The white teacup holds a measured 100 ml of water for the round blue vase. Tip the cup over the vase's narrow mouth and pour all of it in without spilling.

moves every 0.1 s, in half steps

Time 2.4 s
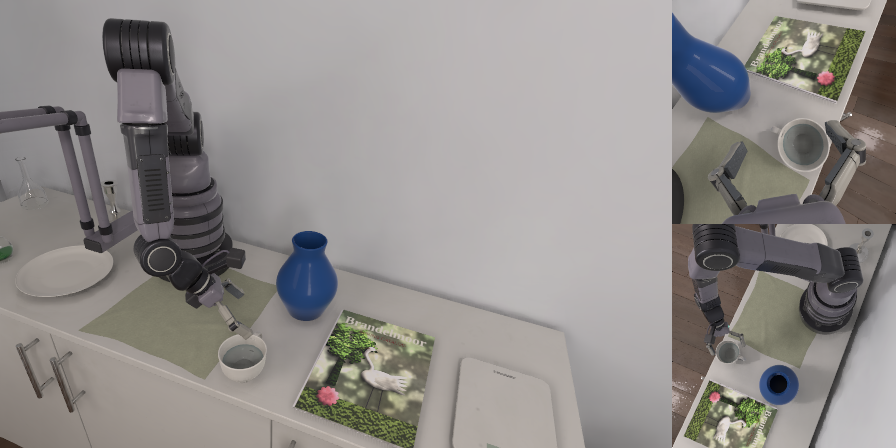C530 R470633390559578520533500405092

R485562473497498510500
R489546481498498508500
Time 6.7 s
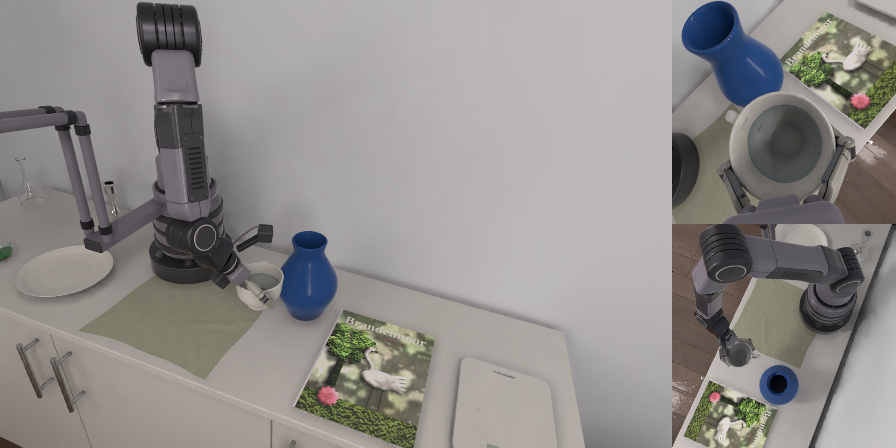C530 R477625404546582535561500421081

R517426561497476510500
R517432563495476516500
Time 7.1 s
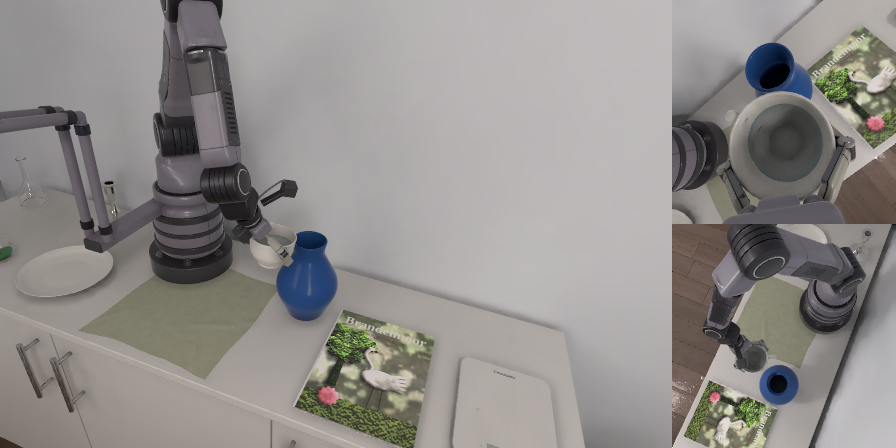C530 R480611418530588538573505432081

R517462553491484520500
R514474543491488518500
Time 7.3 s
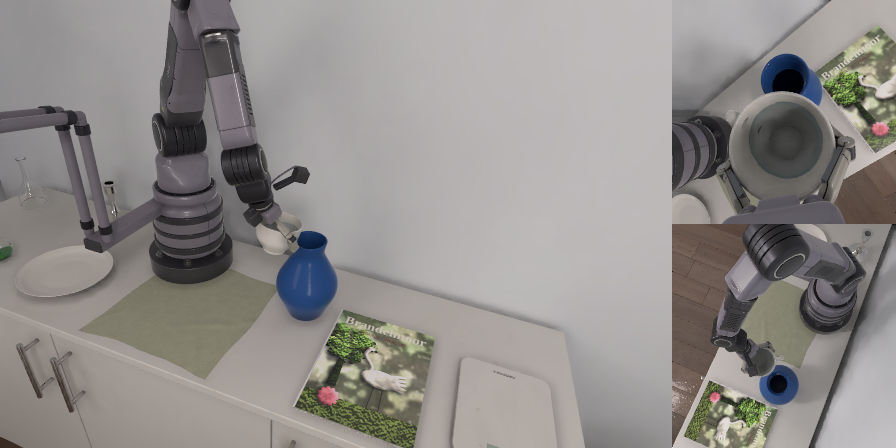C530 R482608423522590537576508436081

R512482535493490514500
R511490525495492510500
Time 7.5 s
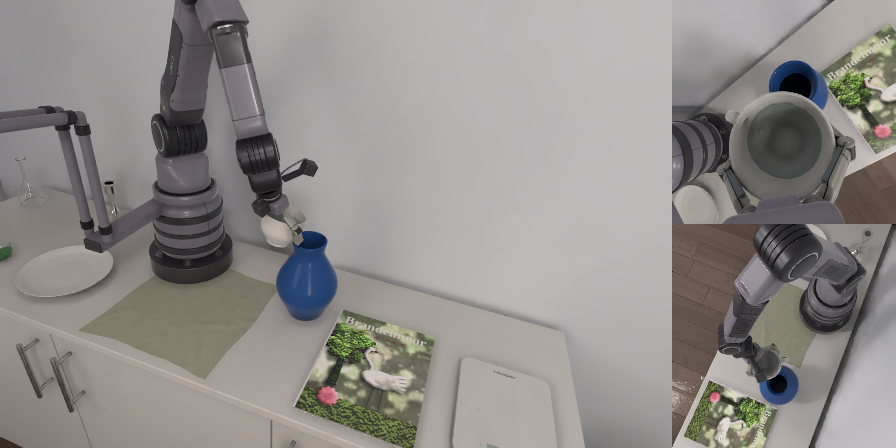C530 R483607427517592535578510438081

R507494516498494506500
R504496508
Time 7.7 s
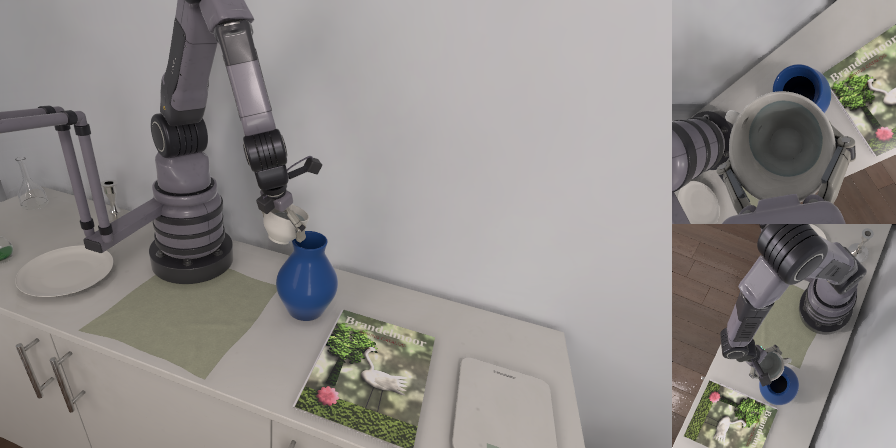C530 R484606428514593535579510439081

hold
hold
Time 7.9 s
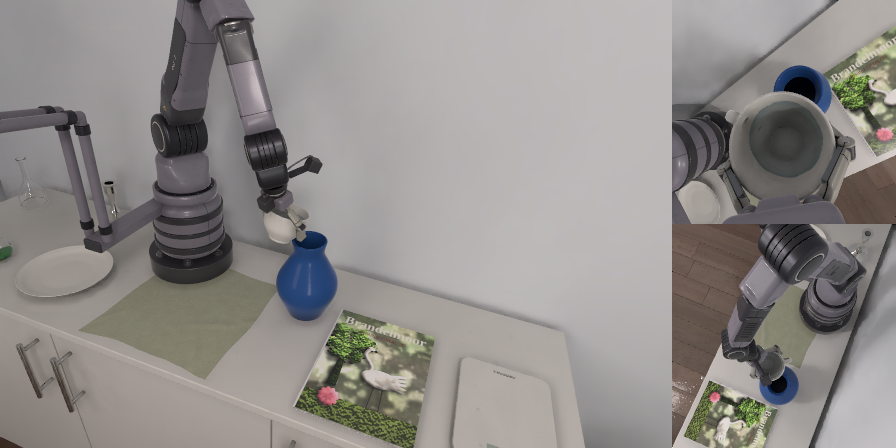C530 R484606428514593535579511439081

hold
hold
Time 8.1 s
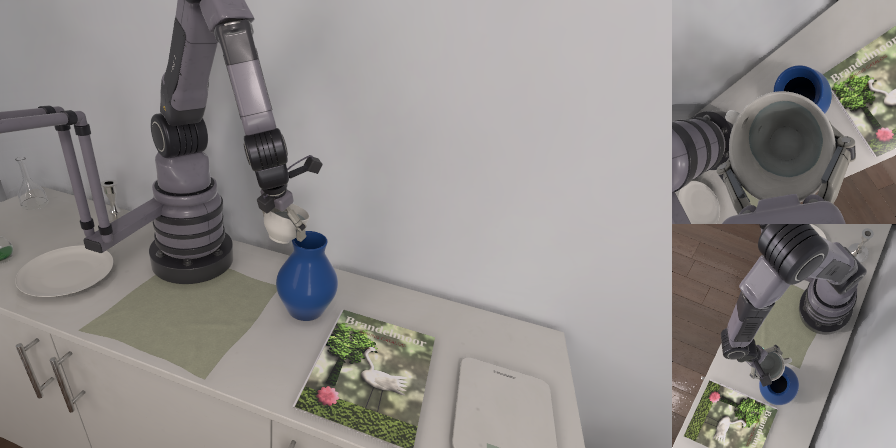C530 R484606428514593535579510439081

hold
hold
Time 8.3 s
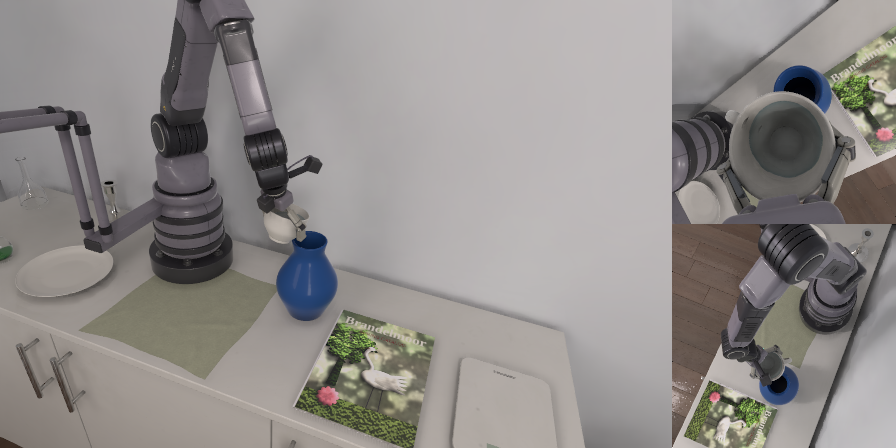C530 R484606428514593535579510439081

hold
hold
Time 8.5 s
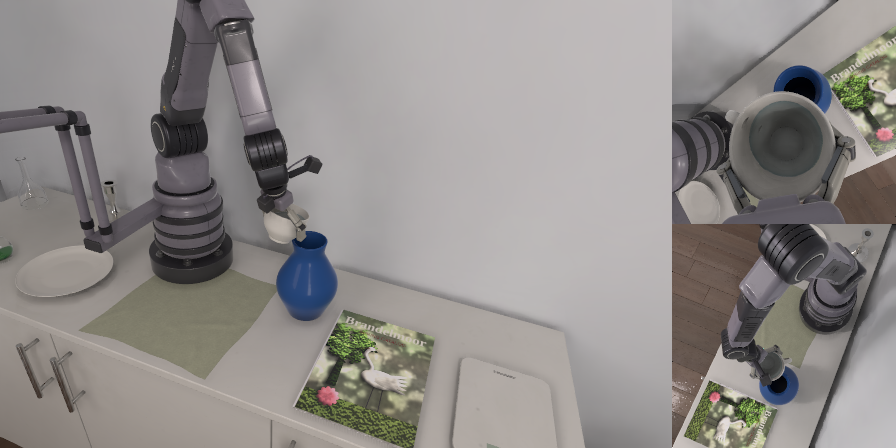C530 R484606428514593535579510439081

hold
hold
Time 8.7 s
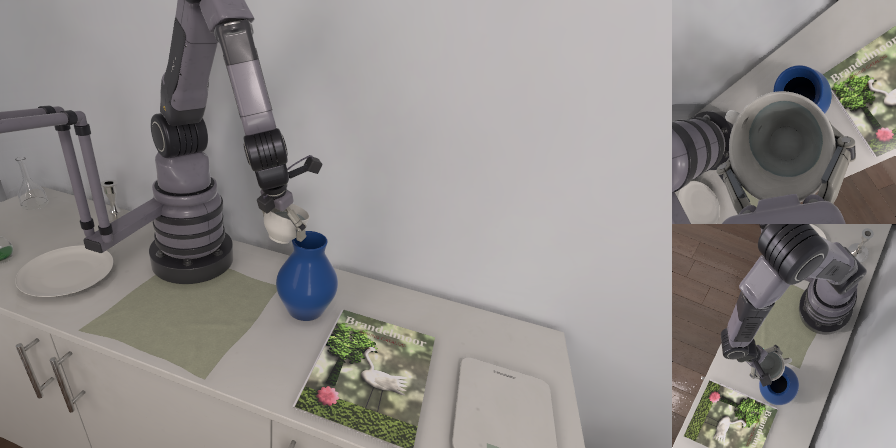C530 R484606428514593535579510439081

R504498500496500506500
R508498502493500514500
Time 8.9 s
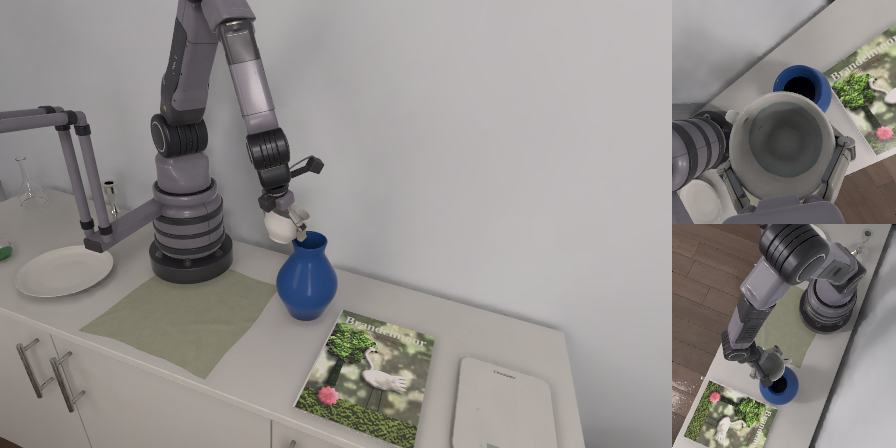C530 R484606428512594533578512439081

R514500505489500521500
R518502507485500527500
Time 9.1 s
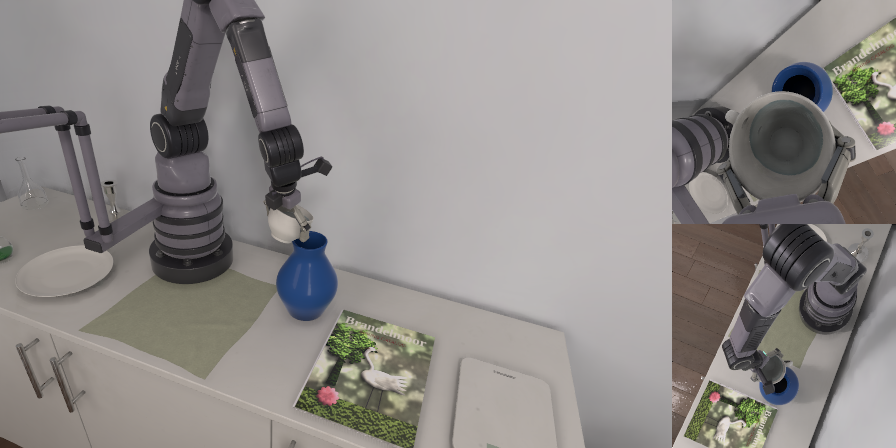C530 R486606429504596529577516438081

R516504507480500529500
R510504505480500531500
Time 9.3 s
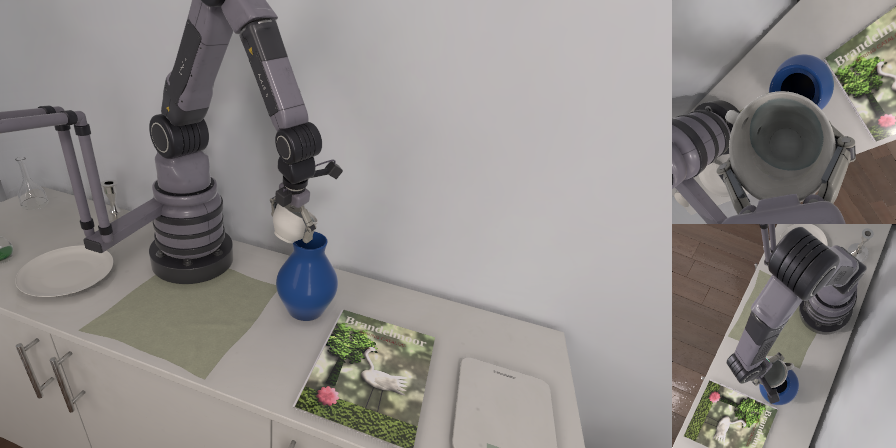C530 R487607430493597522575520437081

R504502500480500531500
R500500498480500531500
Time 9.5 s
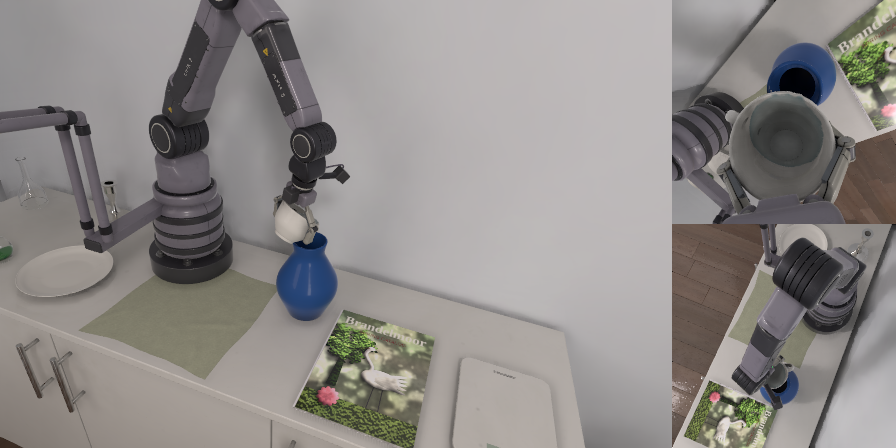C530 R488607430482597516573524436081

R498500496480500529500
R496500496483500527500
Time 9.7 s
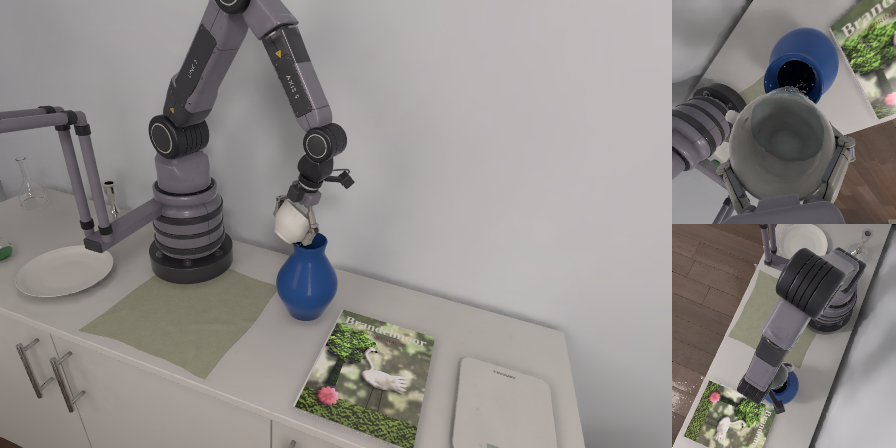C530 R487608429472596509570527434081

R496498496485500523500
R496498498487500521500
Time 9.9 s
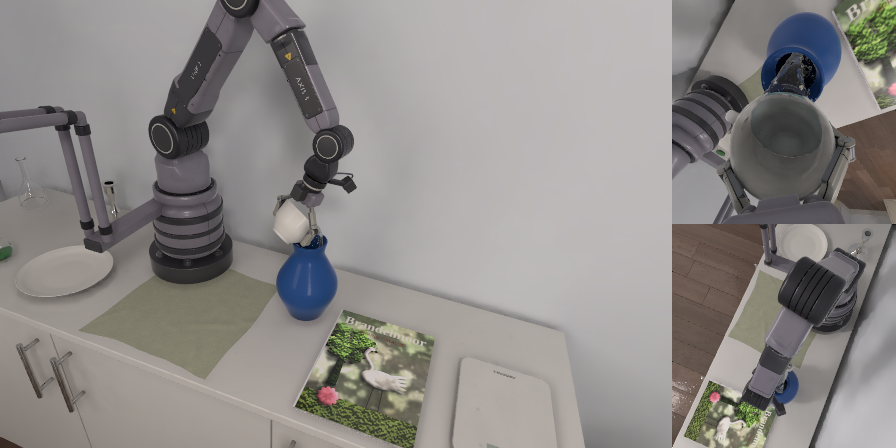C530 R487607429464593505568529433081

R498498500489500519500
R498498500489500517500
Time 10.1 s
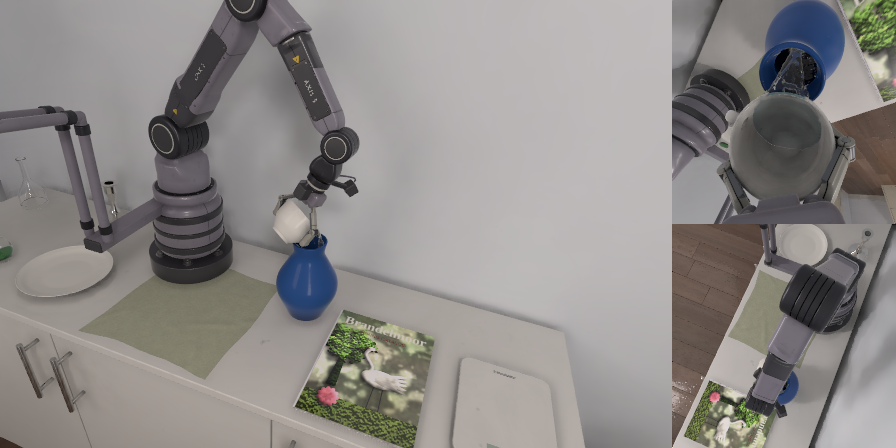C530 R487607429458591501566531431081

R500496500489500517500
R500496498489500517500
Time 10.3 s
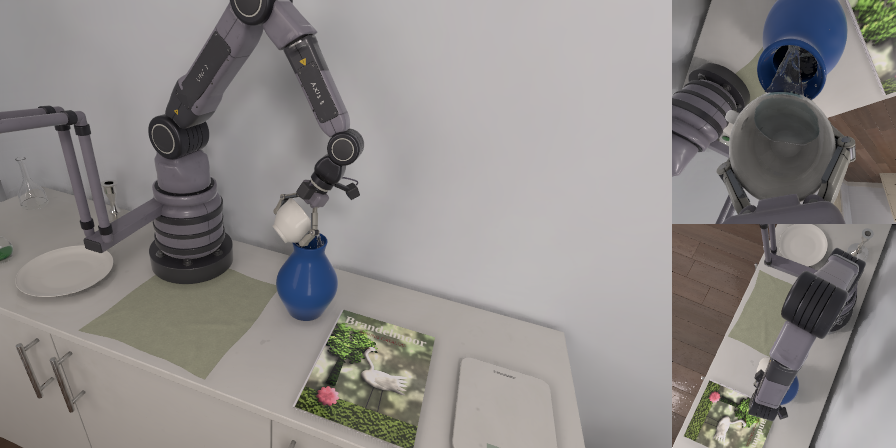C530 R486607429452588497564533430081

R502496500489500519500
R502496500489500519500
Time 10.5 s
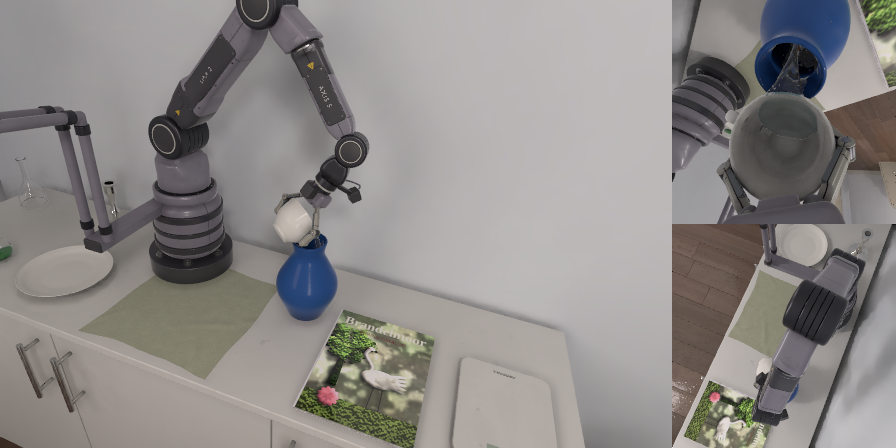C530 R487607429446584494561534429081

R502496502489500519500
R502496502489500517500
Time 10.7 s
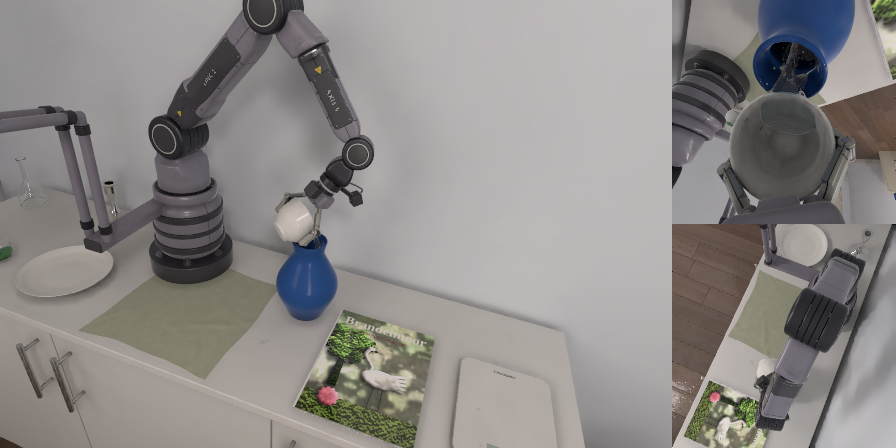C530 R487606429441580491559535427081

R504496502489500517500
R504494502489500519500
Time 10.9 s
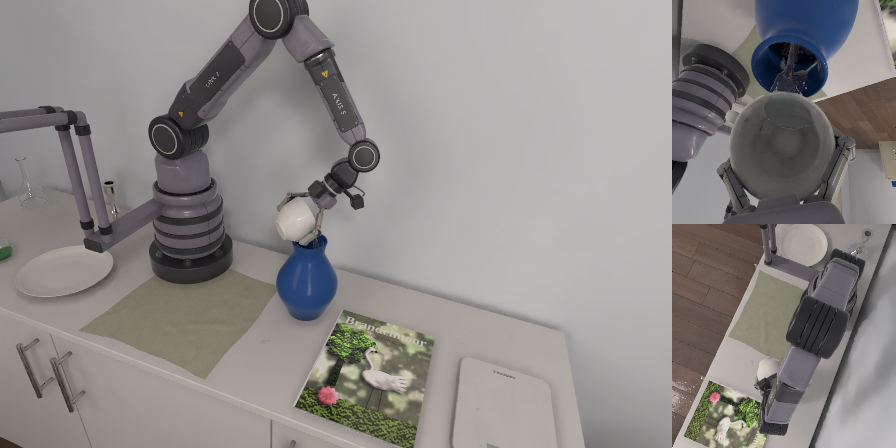C530 R487606429436576488557536426081

R504494502489500519500
R506494502487500521500
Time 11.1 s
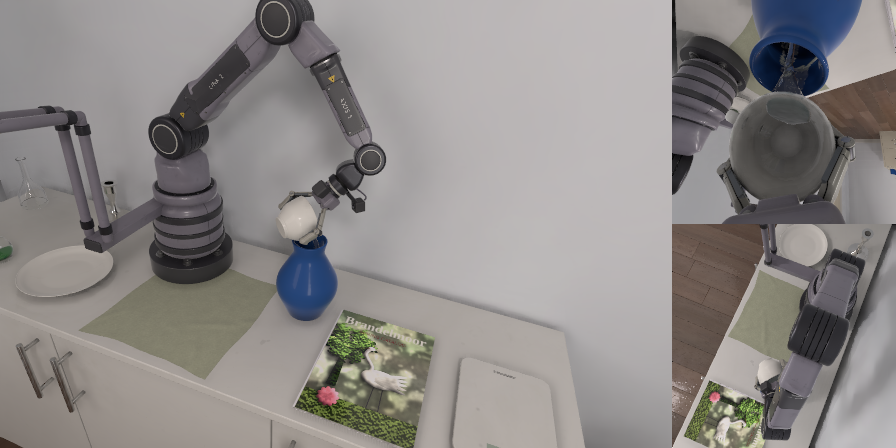C530 R487605430430570485554537424081

R508492504485500525500
R510490505482500529500
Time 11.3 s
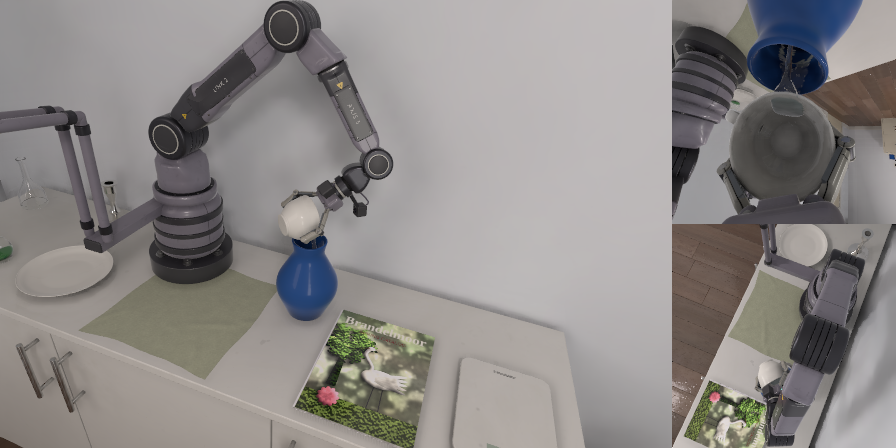C530 R488605430424562481550538422081

R510490507482500531500
R510490507482500531500
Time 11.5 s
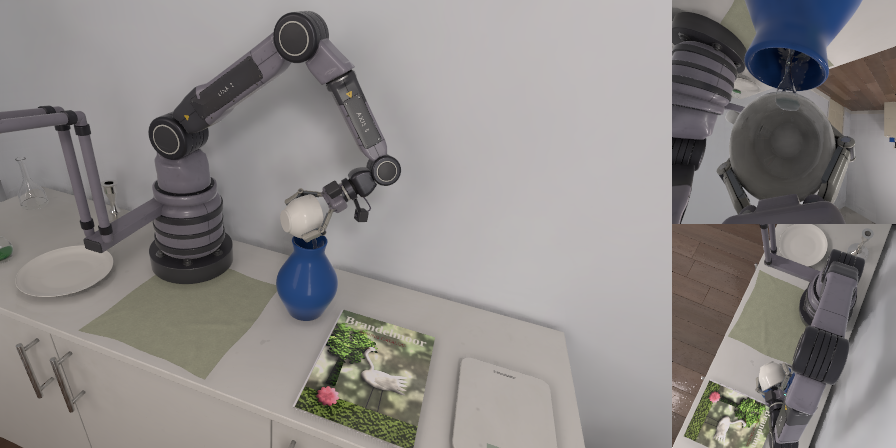C530 R489603431417552477546538420081

R512490507482500531500
R512490507482500529500
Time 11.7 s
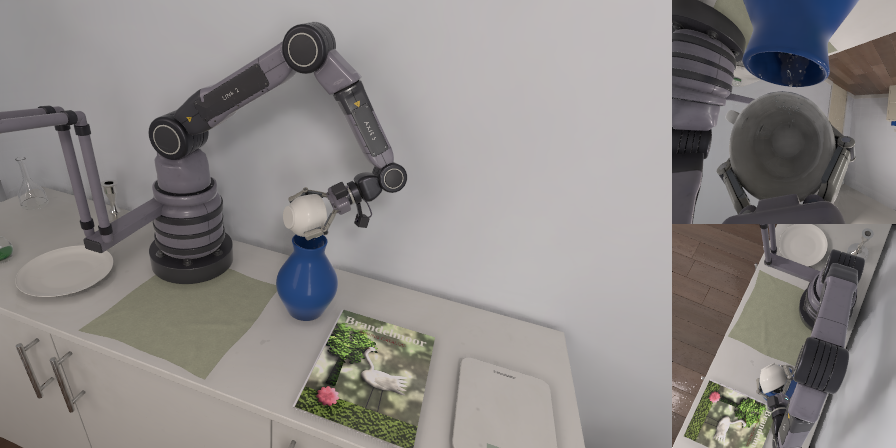C530 R491602431412540474542538417081

R510494507485500523500
R506496504489500515500
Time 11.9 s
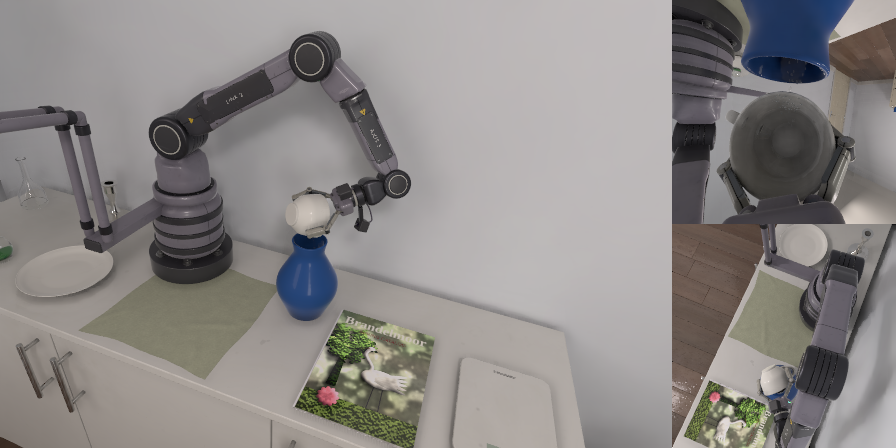C530 R491602432409532473539537415081

R504498502496500508500
hold
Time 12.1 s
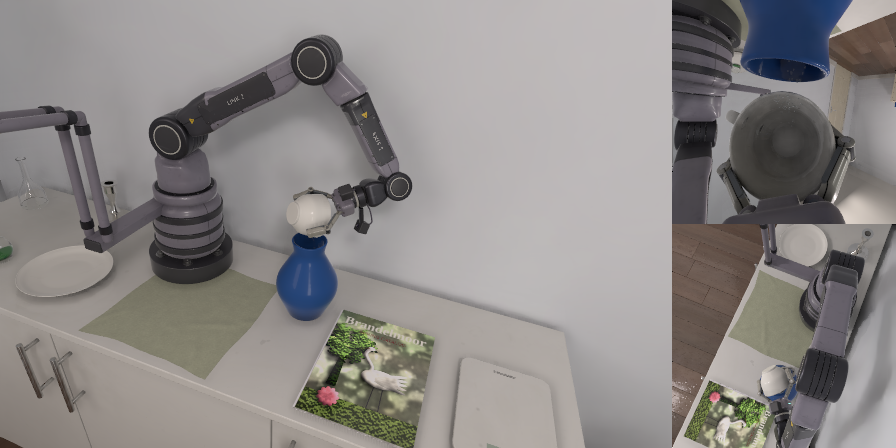C530 R492602432409530472538536415081

hold
hold
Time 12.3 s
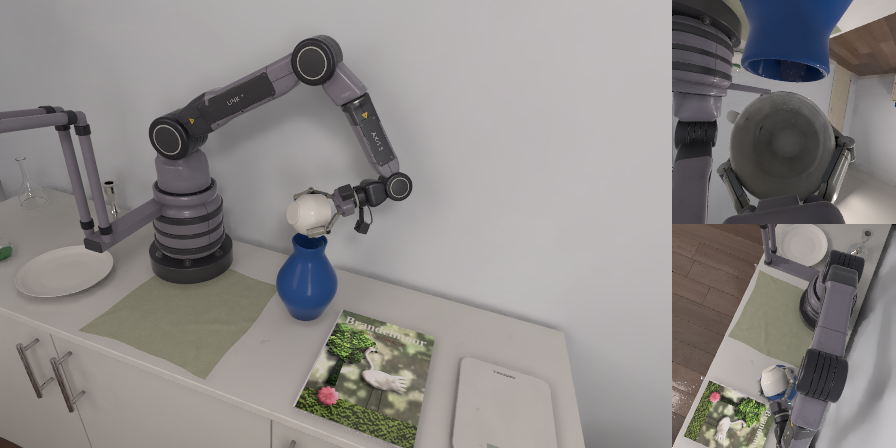C530 R492602432409530472538537415081

R496498494504500494500
R495496486509502486500
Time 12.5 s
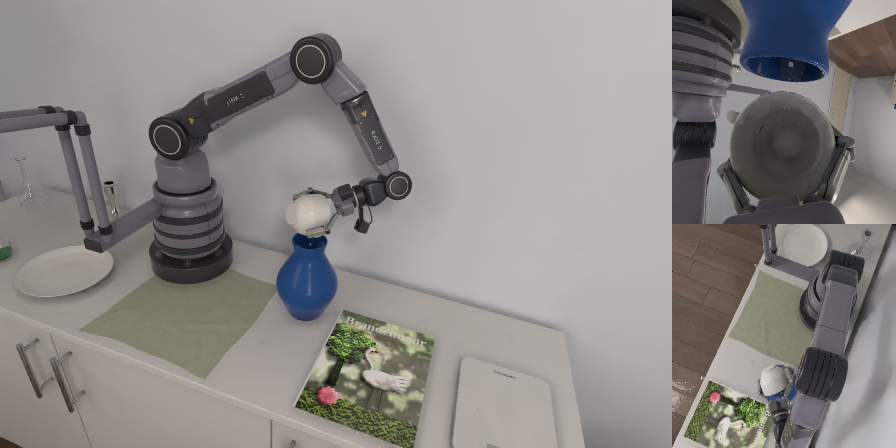C530 R491602431410533473539537416081

R489494473515506475500
R486494461520508465500
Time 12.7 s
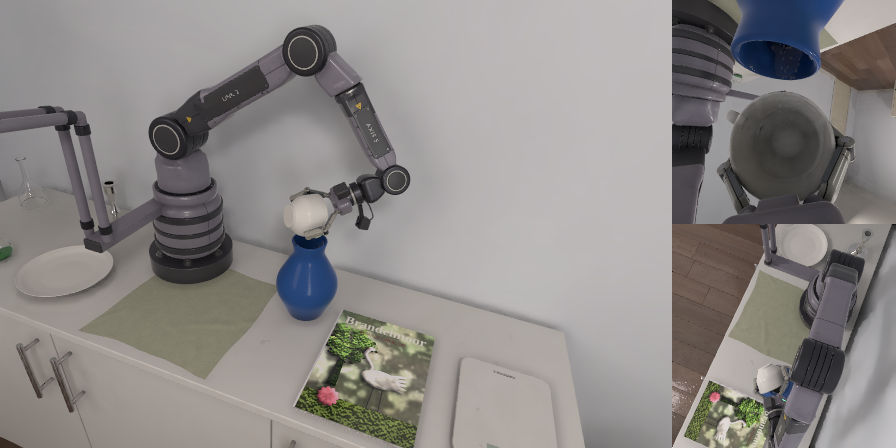C530 R490601428413543478540538417081

R482498453524510455500
R481506447527512447500
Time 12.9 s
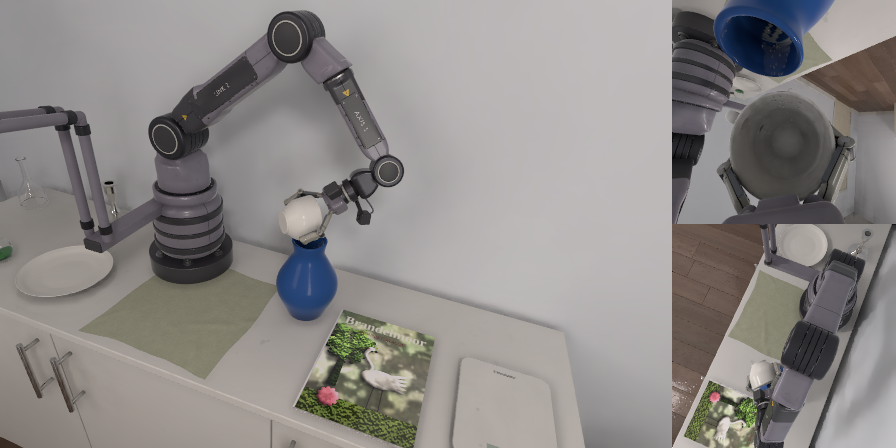C530 R488601423421559486544538419081

R479518443527512443500
R479530445527512443500
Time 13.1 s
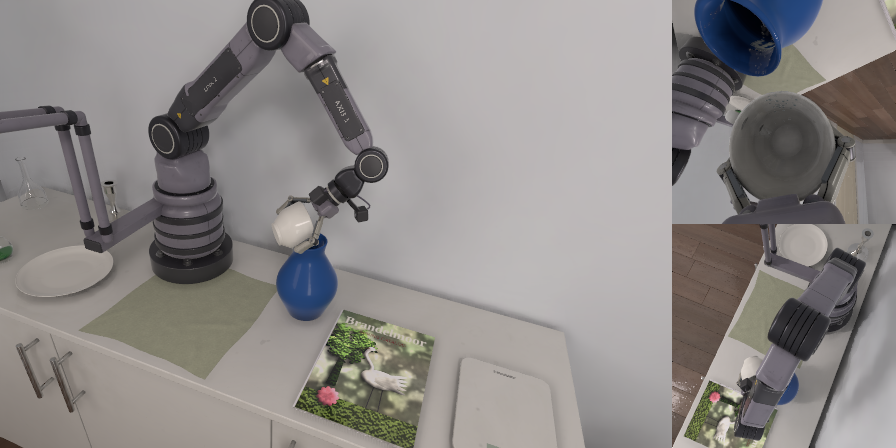C530 R486604417434575495548537420081

R479540447525512443500
R479550447523512443500
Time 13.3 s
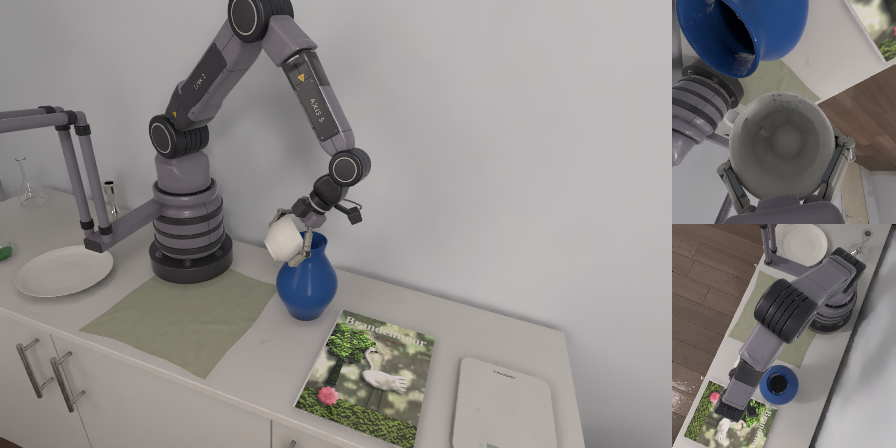C530 R484608412451587505552533421081

R479558445521512443500
R479562447521512443500
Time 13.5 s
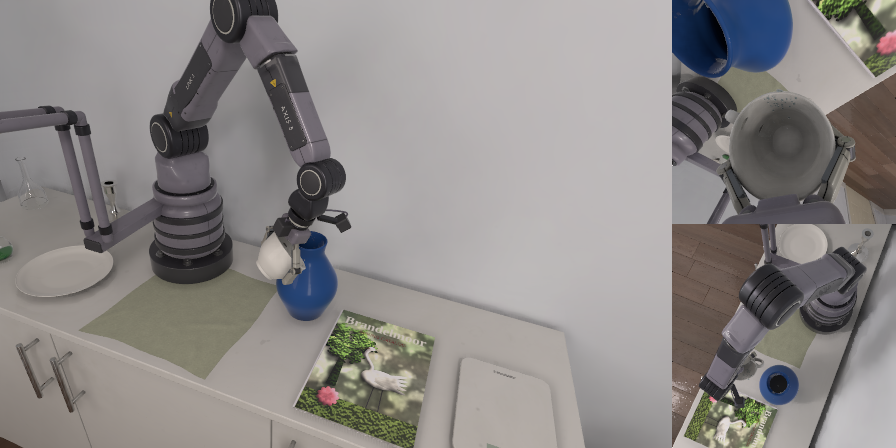C530 R482614406470595514554528421081

R479564449519514443500
R480564453517514445500
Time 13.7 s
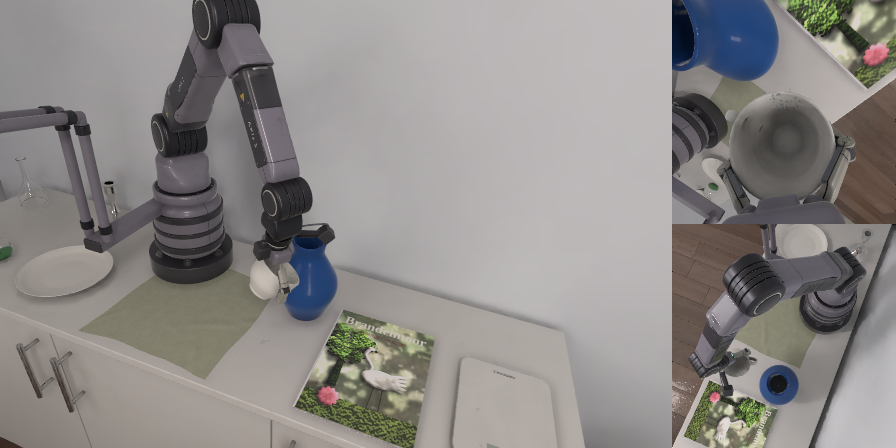C530 R480621400491597521555522420081

R482560459515512449500
R484556465513510453500
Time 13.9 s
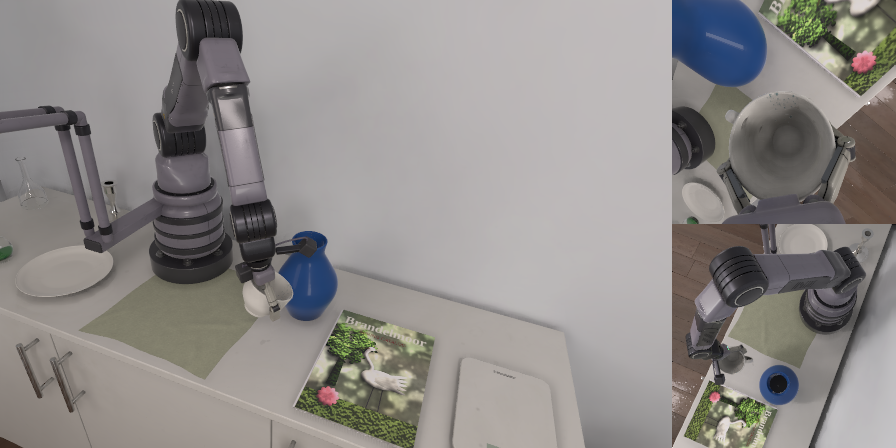C530 R478627396509596526555517418081

R486556469511512452500
R488556471508514454500
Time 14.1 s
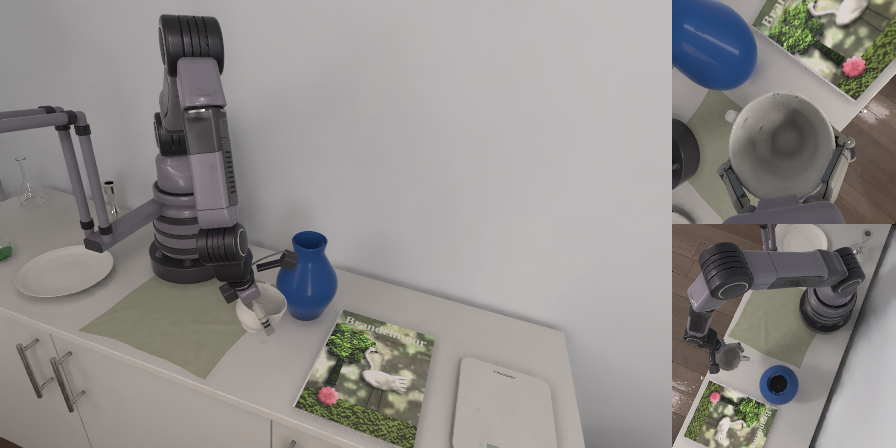C530 R477633392526592528554510416081

R485564473506516456500
R483572475504520460500
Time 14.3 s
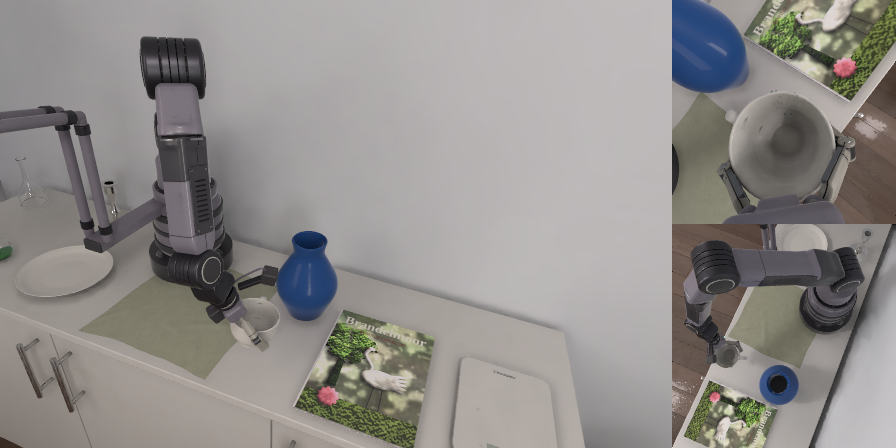C530 R475641390541587528550505413081

R485572479502520470500
R485570483501520482500
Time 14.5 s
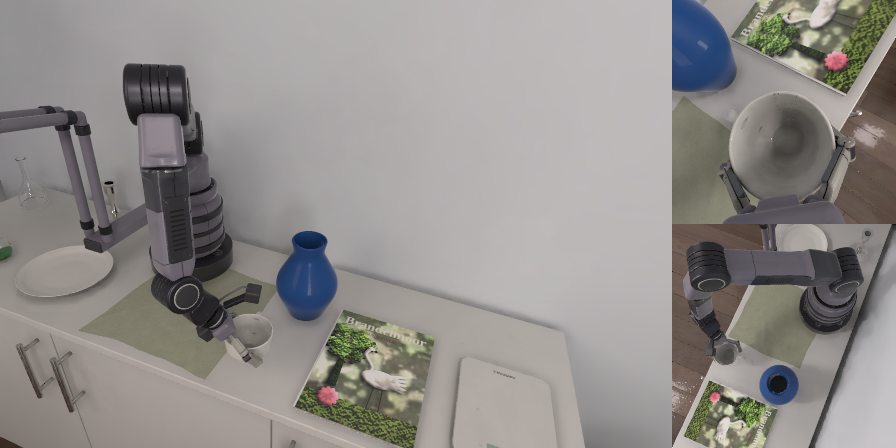C530 R473648387551582525543501410081

R488562491501518490500
R492550496500516496500
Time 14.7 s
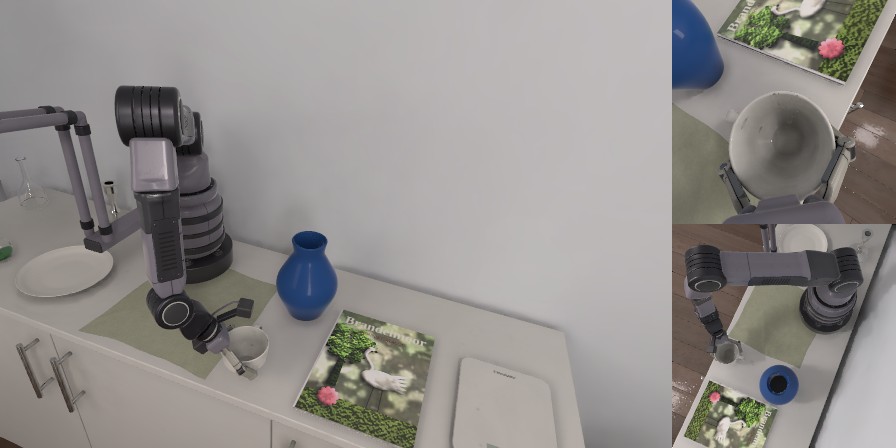C530 R472655387555581522537500407081

R498534498500510500500
R500522498500506500500
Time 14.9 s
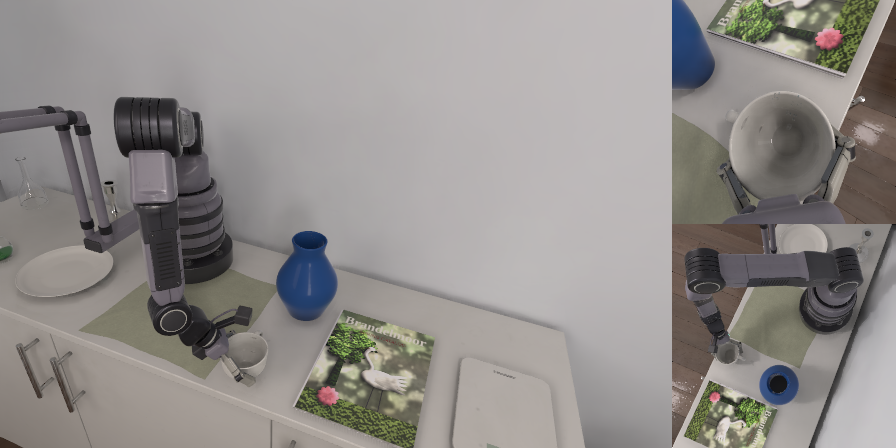C530 R472658386555581520534500406081

hold
hold
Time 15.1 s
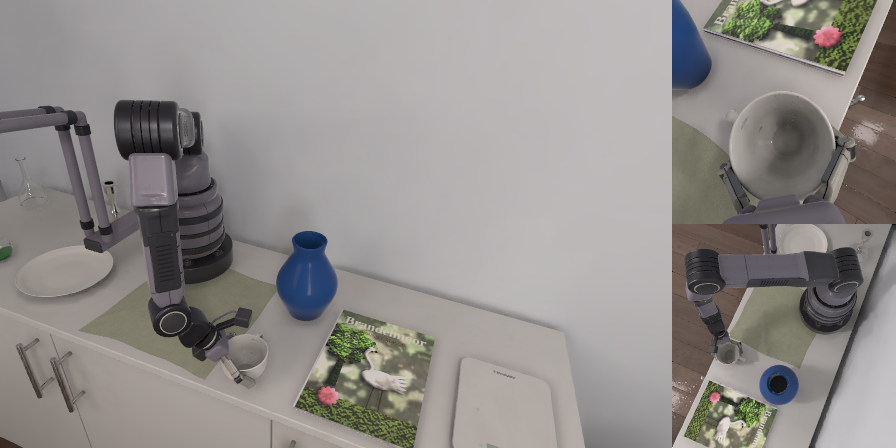C530 R472658386555581520534500406081

hold
R500502502500500500514
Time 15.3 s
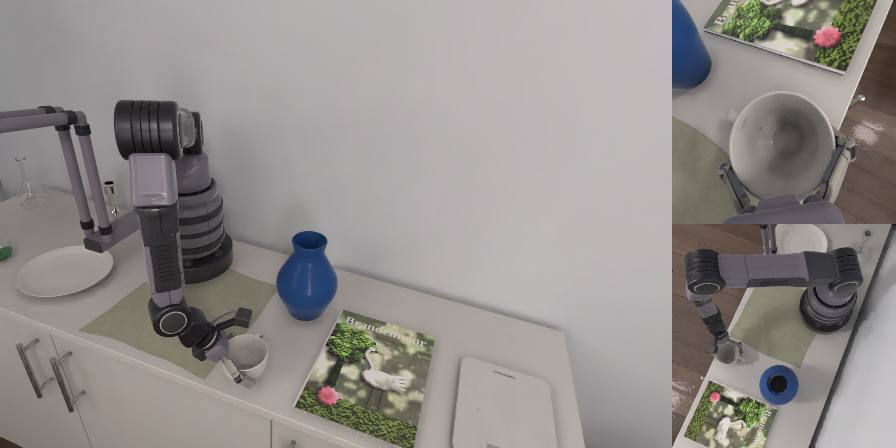C530 R472658386555581520534500406081

hold
hold
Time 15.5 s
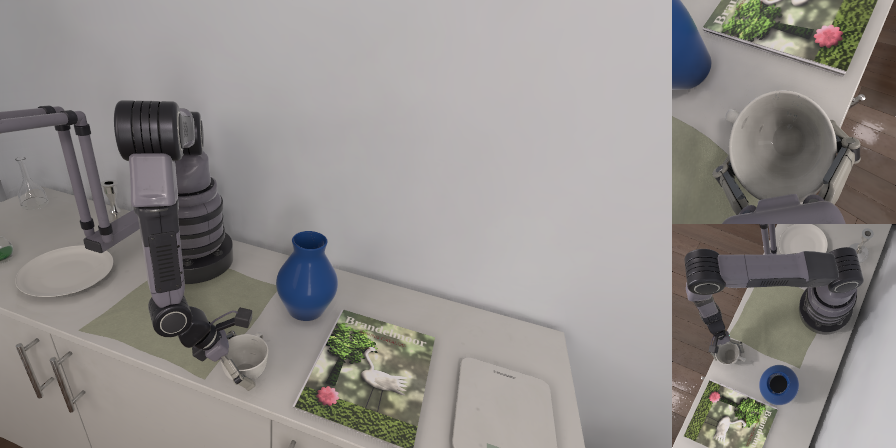C530 R472659386555581520534500406090

R500500500
hold
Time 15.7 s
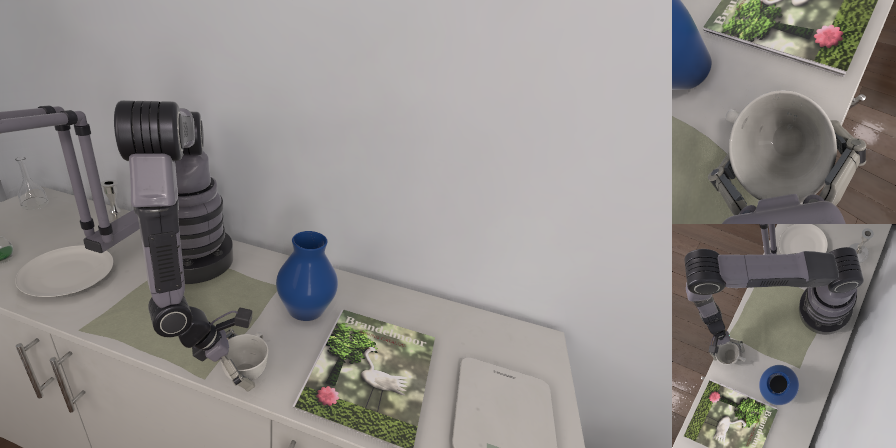C530 R472659386555581520534500406092

hold
R500496500
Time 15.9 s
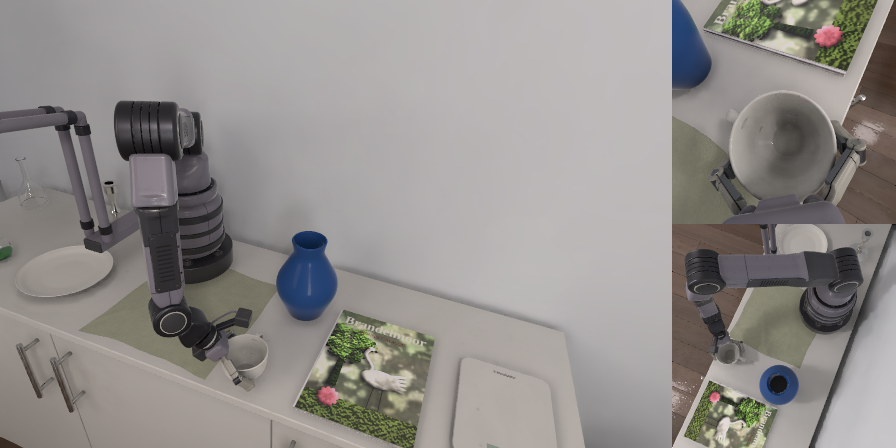C530 R472659386555581520534500406092

R498490500
R496478498
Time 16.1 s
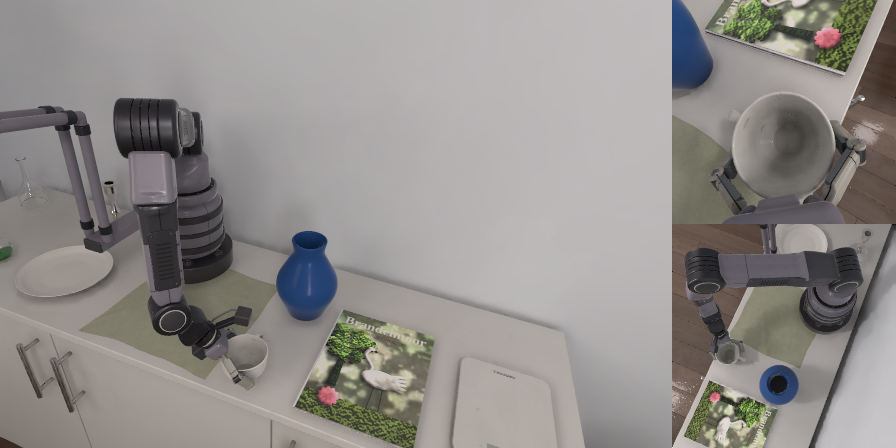C530 R471657386555581520534500406092

R494464498
R492450496
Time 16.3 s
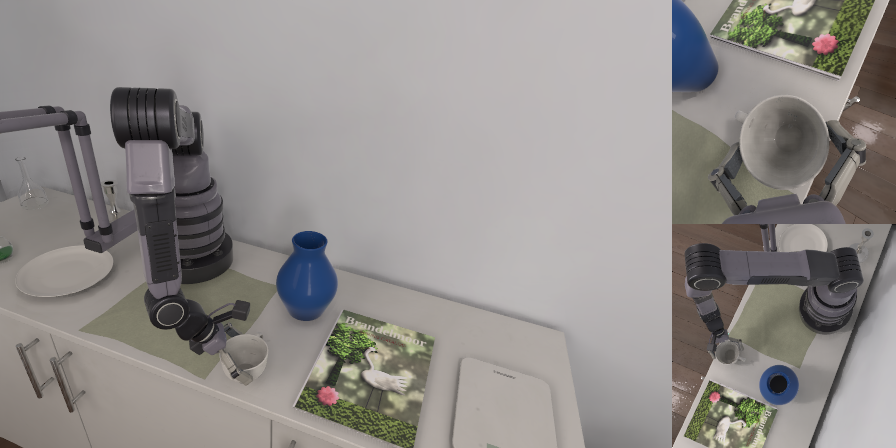C530 R471653386555581520534500406092

R490438495
R490432495
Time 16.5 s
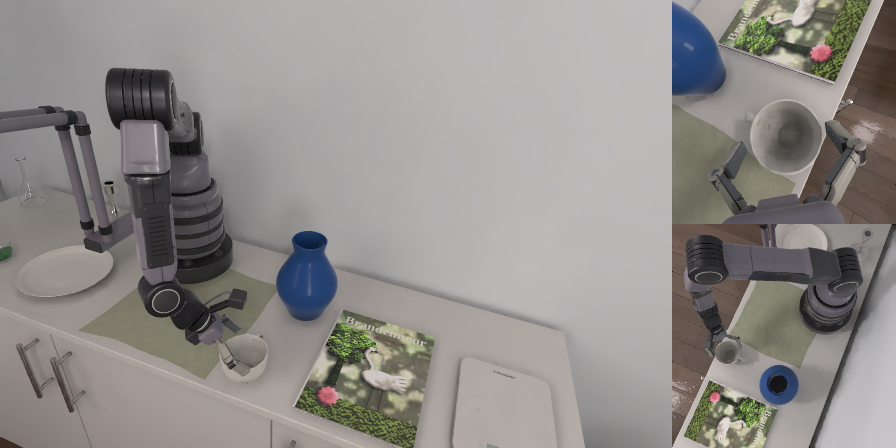C530 R470646385555581519533500406092

R492434498
R494444498
